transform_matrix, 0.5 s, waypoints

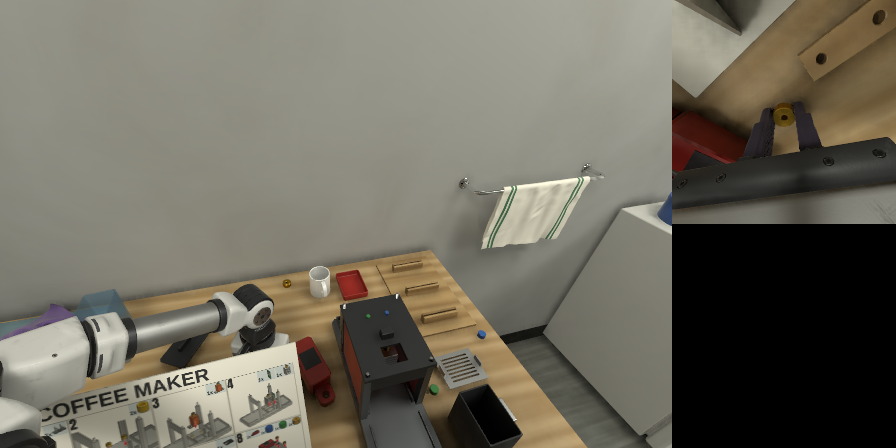R 654 46 14, 0 0 -100, 39 92 0, 24. Base. Camera 256 -21 679, 80 -19 -57, -23 -97 0
matrix: -0.920 0.391 0.001 0.654 0.391 0.920 -0.004 0.046 -0.002 -0.003 -1.000 0.014; gripper: 0.024
base: 0.000 0.000 0.000

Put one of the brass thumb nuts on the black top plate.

matrix: -0.920 0.392 0.002 0.654 0.392 0.920 -0.003 0.046 -0.003 -0.002 -1.000 0.031; gripper: 0.001
